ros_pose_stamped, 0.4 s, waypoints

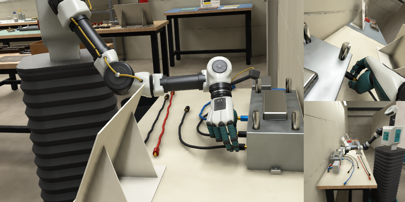R 434 -592 54, 18 -10 -98, -49 -87 0, 16, tips 15 28 124, 24 63 125, 6 57 126, -10 40 66, -21 39 59. Base. Camera 80 -1584 521, 13 95 -29, 98 -16 -9
pose: {position: {x: 0.4337, y: -0.5919, z: 0.0543}, orientation: {x: 0.962, y: -0.250, z: 0.103, w: 0.027}}
gripper: {position: 0.0165}
thumb: {thumb_x: 0.0153, thumb_y: 0.0285, thumb_z: 0.1244}
index: {index_x: 0.0238, index_y: 0.0633, index_z: 0.1251}
middle: {middle_x: 0.0063, middle_y: 0.0566, middle_z: 0.1262}
ring: {ring_x: -0.0099, ring_y: 0.0401, ring_z: 0.0657}
little: {little_x: -0.0210, little_y: 0.0391, little_z: 0.0592}
base: {forward: 0.0000, left: 0.0000, turn_left: 0.000}

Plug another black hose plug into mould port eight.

pose: {position: {x: 0.4328, y: -0.5939, z: 0.0561}, orientation: {x: 0.972, y: -0.212, z: 0.097, w: 0.023}}
gripper: {position: 0.0000}
thumb: {thumb_x: 0.0163, thumb_y: 0.0449, thumb_z: 0.1204}
index: {index_x: 0.0228, index_y: 0.0553, index_z: 0.1231}
middle: {middle_x: 0.0056, middle_y: 0.0494, middle_z: 0.1221}
ring: {ring_x: -0.0099, ring_y: 0.0401, ring_z: 0.0610}
little: {little_x: -0.0201, little_y: 0.0397, little_z: 0.0553}
base: {forward: 0.0001, left: 0.0001, turn_left: 0.001}
